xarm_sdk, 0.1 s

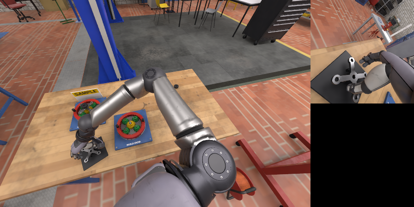R 385 159 46, 0 0 -100, 1 100 0, 57, tips 13 5 105, 20 74 105, 5 74 105, -8 34 55. Base. Head -35 54. Camera 111 -43 588, 48 -34 -81, -57 -82 0
arm.set_servo_cartesian([385.4, 158.9, 46.1, -179.7, -0.1, 179.4])
arm.set_gripper_position(599)
arm.move_thumb(12.6, 4.8, 104.5)
arm.move_index(20.2, 74.4, 105.4)
arm.move_middle(5.4, 74.2, 105.2)
arm.move_ring(-8.1, 33.5, 55.3)
base.move(0.0, 0.0, 0.0)
head.move(-35.0, 54.1)

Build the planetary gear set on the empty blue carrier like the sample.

arm.set_servo_cartesian([386.1, 158.4, 30.6, -179.9, -0.2, 179.6])
arm.set_gripper_position(596)
arm.move_index(19.8, 73.7, 104.8)
arm.move_middle(5.4, 73.9, 105.3)
arm.move_ring(-8.1, 33.5, 55.4)
base.move(0.0, 0.1, 0.0)
